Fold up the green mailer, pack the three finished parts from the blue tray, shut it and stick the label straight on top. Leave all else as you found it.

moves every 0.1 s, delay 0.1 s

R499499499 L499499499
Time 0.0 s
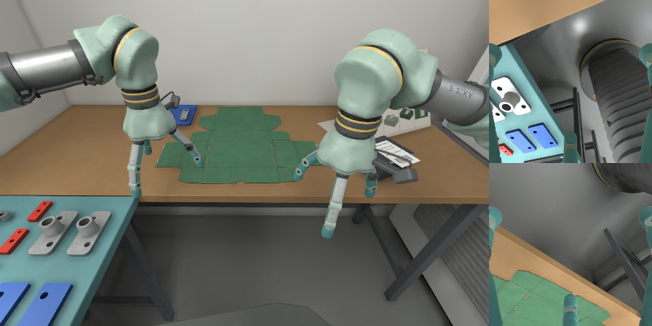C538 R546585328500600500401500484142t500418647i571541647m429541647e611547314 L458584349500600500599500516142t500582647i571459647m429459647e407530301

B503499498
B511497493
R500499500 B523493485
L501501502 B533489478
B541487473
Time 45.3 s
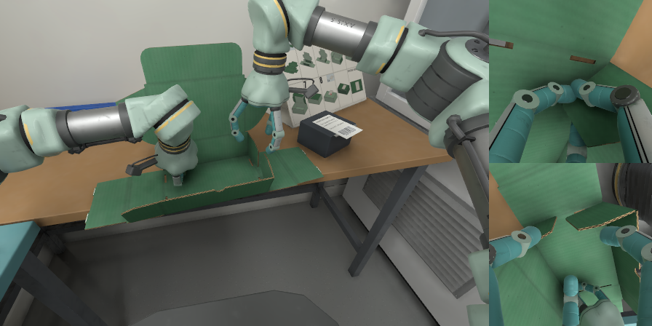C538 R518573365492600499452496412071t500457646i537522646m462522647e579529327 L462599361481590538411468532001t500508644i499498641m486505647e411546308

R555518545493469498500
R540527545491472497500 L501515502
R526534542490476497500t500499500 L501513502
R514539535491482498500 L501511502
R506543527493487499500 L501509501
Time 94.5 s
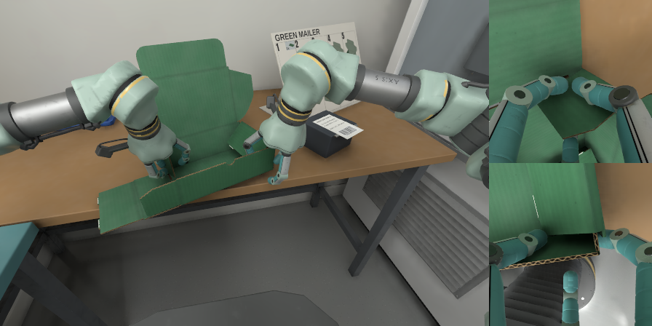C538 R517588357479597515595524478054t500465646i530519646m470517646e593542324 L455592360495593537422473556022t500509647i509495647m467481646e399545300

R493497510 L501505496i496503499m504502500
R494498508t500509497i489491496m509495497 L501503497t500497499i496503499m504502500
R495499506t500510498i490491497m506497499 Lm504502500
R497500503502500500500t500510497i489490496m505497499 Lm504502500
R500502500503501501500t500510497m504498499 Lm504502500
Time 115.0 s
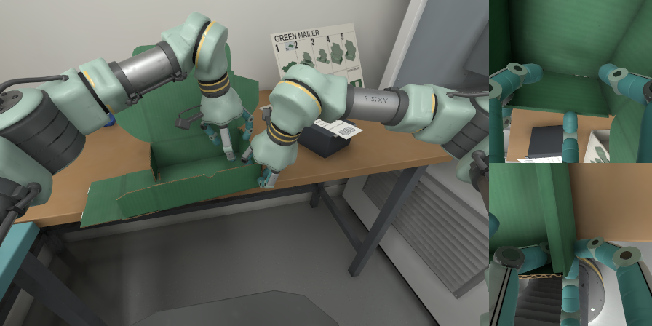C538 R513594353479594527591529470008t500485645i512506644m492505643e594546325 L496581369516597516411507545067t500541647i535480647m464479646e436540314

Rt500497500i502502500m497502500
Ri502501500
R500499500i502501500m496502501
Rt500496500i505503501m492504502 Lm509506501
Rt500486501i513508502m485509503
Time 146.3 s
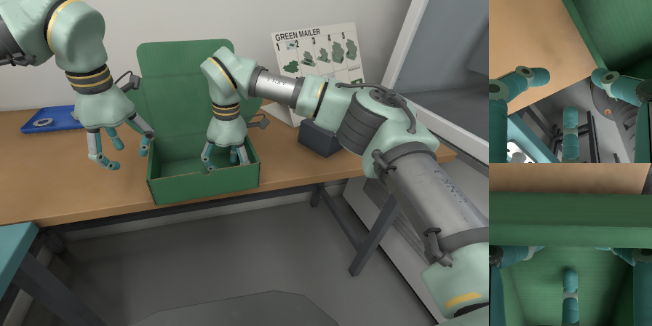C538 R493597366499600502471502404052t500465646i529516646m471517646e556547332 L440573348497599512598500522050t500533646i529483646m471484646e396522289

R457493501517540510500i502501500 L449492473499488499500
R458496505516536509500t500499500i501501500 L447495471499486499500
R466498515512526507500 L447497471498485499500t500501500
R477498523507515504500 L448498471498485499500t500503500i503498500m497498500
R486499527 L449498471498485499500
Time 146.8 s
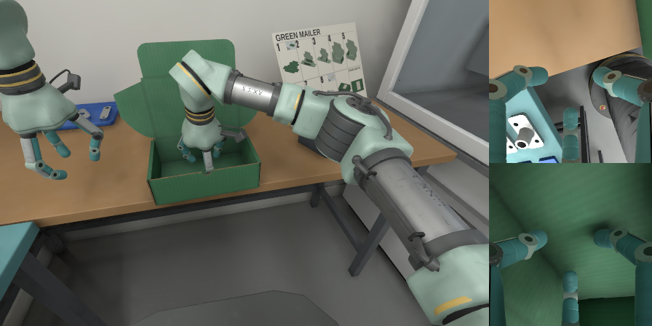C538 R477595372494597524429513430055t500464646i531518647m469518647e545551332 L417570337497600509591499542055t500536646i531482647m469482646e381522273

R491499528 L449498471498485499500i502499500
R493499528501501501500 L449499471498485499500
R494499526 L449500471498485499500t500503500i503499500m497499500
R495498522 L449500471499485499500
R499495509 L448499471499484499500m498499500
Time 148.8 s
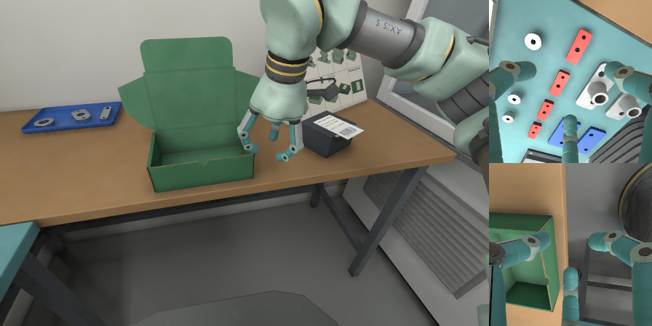C538 R519566343493598518471515406042t500469645i524514645m476514645e586531325 L340570296500600500536500593079t500547646i541476646m459476646e362533232

R567488459500479497500t500500502i503501502m497501502
R566487459500479498500t500503500i497498500m503498500
R560488463500481498500t500499501i503502502m497502502
R549490471499485498500
R533493480499490498500t500499500
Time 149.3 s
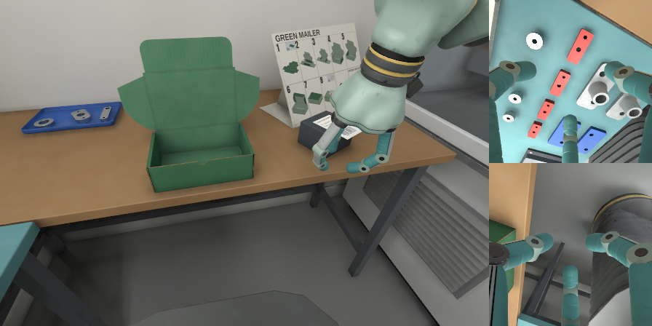C538 R545561327491598517500517401040t500471646i524514646m476514646e612530310 L340570296500600500536500593079t500547646i541476646m459476646e362533233

R518496490
Ri501500500
R503499498500499500500
hold
L501498499
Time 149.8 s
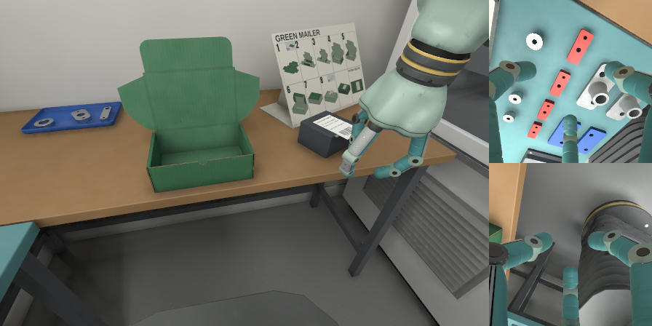C538 R551560323491598515506516401043t500470646i526515647m475515647e619530303 L340570296500600500536500593079t500547646i541476646m459476646e362533233

B500500499
B504502493
B511507482
B519512468
B527516455
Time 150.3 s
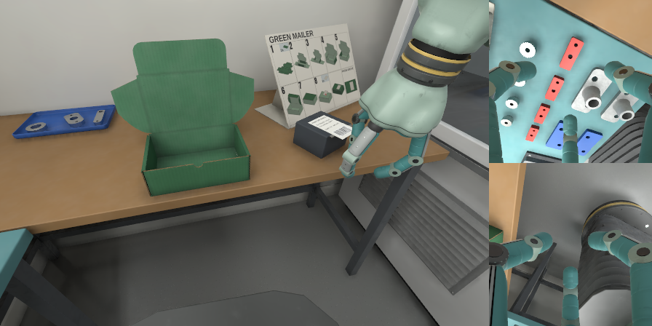C538 R551560324491598516507516402043t500470646i526515647m475515647e618531305 L339570296500600500536500593079t500547646i541476646m459476646e361533231

B534519444
B539522435
B543524428
B545525424
R501499499 B546525423
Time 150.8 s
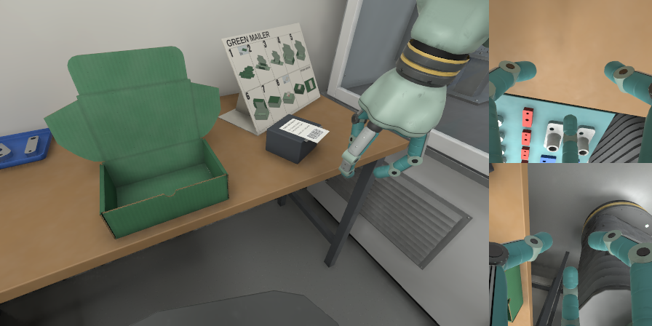C538 R551560324491598515507516401043t500470646i526515647m475515647e619530303 L340570296500600500536500593079t500547646i541476646m459476646e362533233

B545525425
B543524429
B539521435
B533518444
B526515455
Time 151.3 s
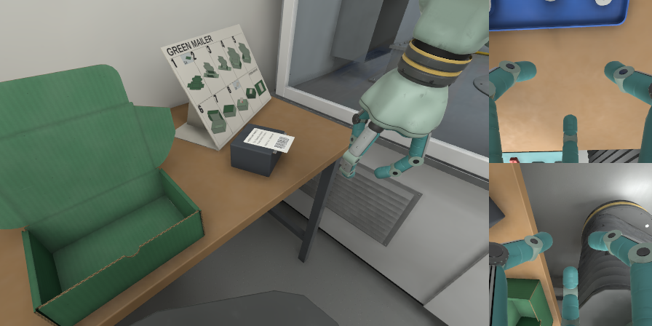C538 R551560323491598515507516401043t500470646i526515647m475515647e620530303 L340570296500600500536500593079t500547646i541476646m459476646e364533228

B519512467
B511507481
hold
hold
hold
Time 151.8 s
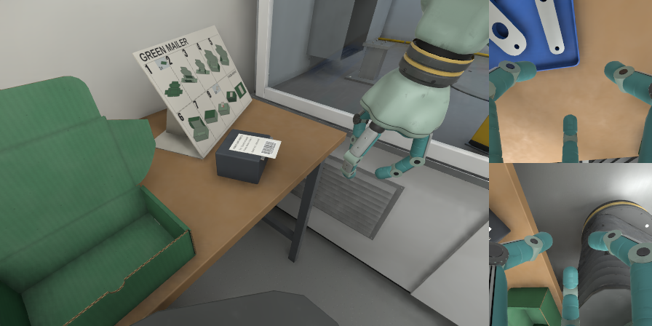C538 R551560323491598515507516402043t500470646i526515647m475515647e620530303 L340570296500600500536500593079t500548646i541476646m459476646e362533232

hold
hold
hold
hold
hold
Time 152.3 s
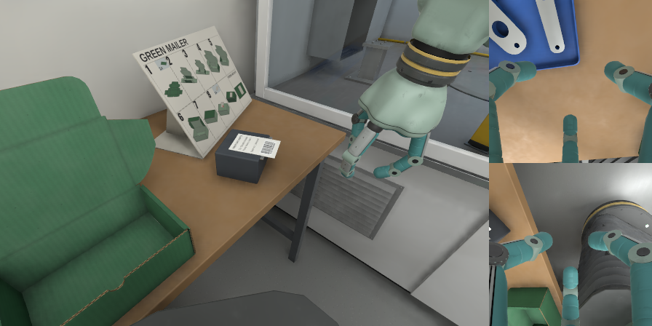C538 R551560323491598515507516401043t500470646i526515647m475515647e619530303 L340570296500600500536500593079t500548646i541476646m459476646e362533233

hold
hold
hold
L492502496500499500500
L482506493500497500500
L466514486500495500500
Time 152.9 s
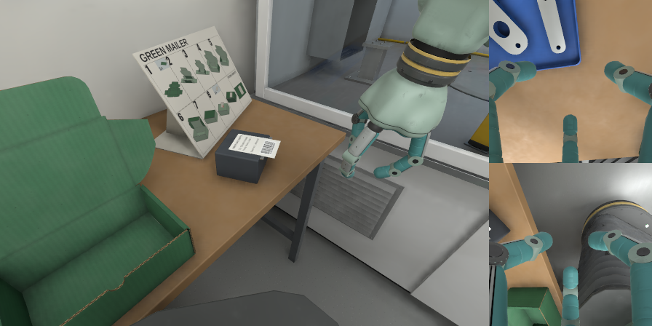C538 R551560323491598515507516401043t500470646i526515647m475515647e619530303 L337571295500600500535500594079t500548646i541476646m459476646e361534233

L453520481500493500500
L445523476500492500500
L444522476500492501500
L453518480500493501500
L465513486500495501500
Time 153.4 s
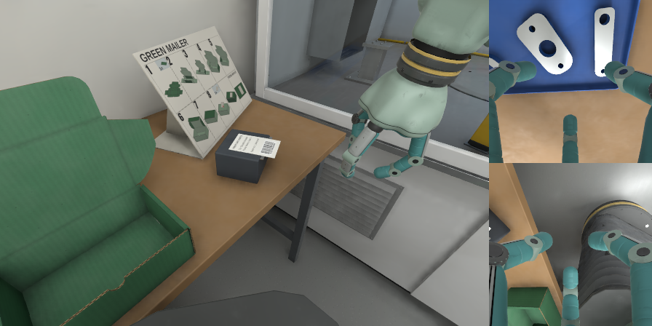C538 R551560323491598515507516402043t500470646i526515647m475515647e619530303 L318579288501600500526500597079t500548646i541476646m459476646e361536234

L480507492500497501500
hold
hold
hold
hold
hold
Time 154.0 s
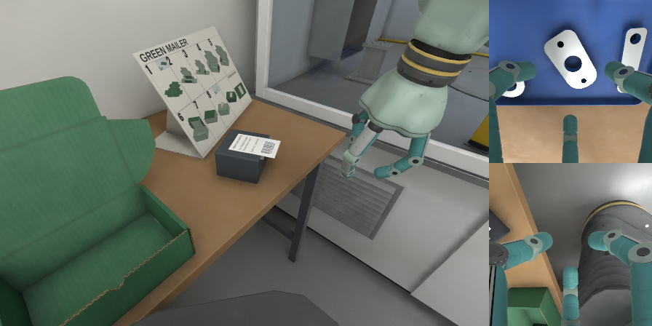C538 R551560323491598515507516401043t500470646i526515647m475515647e619530303 L311583285500600500523500597079t500548646i541476646m459476646e361537238

hold
hold
L501497498
hold
hold
L502498499
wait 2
L501509499500499500500
L501520498
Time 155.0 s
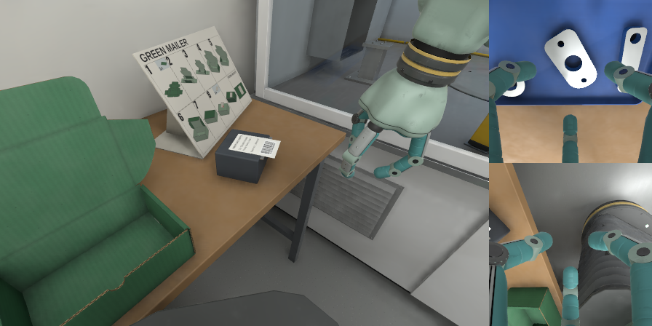C538 R551560323491598515507516401043t500470646i526515647m475515647e619530303 L311582285500600500523500597079t500548646i541476646m459476646e361537238

L500533498500498500500
L500537498
L500532498
L501521498
hold
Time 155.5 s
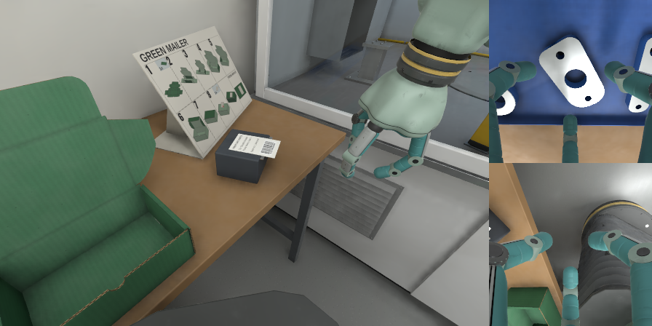C538 R551560323491598515507516401043t500470646i526515647m475515647e619530303 L311595285500600499521501598079t500548646i541476646m459476646e360543236

L502502499
hold
L501499499t500496500i497502500m503502500
Lt500488500i490506500m510506500
Lt500488500i490506500m510506500
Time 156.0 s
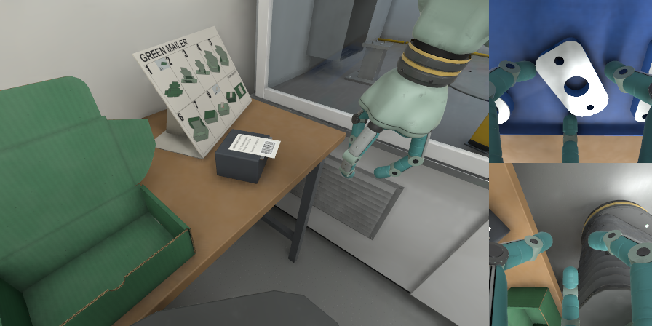C538 R551560324491598515507516401043t500470646i526515647m475515647e619530303 L311597285500600500521500598078t500547646i541476646m459476646e360545235

Lt500489500i490506500m510506500
Lt500497499i496503499m504503499
Lt500487496i487510495m515511495
Lt500478492i477516490m525517489
Lt500475491i477516489m526519487
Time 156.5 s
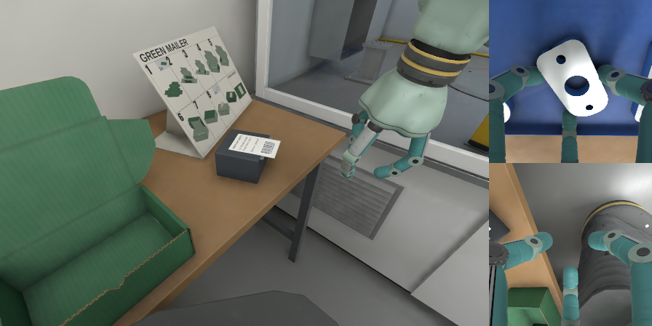C538 R551560324491598515507516401043t500470646i526515647m475515647e619530303 L310598285500600500521500598060t500539647i531481646m468479646e360545235

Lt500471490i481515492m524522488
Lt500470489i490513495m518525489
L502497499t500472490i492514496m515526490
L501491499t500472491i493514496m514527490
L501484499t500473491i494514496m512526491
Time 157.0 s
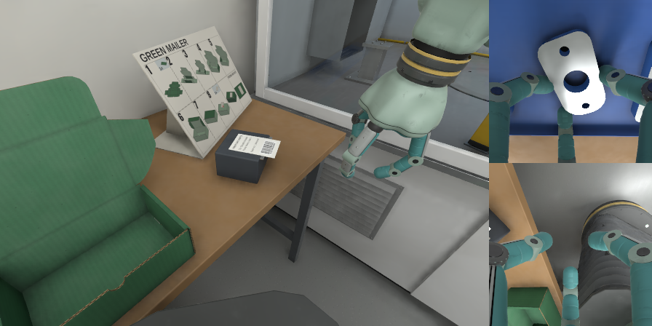C538 R551560323491598515507516401043t500470646i526515647m475515647e619530303 L311598285500600500521500598048t500539646i520484643m477479644e360545235

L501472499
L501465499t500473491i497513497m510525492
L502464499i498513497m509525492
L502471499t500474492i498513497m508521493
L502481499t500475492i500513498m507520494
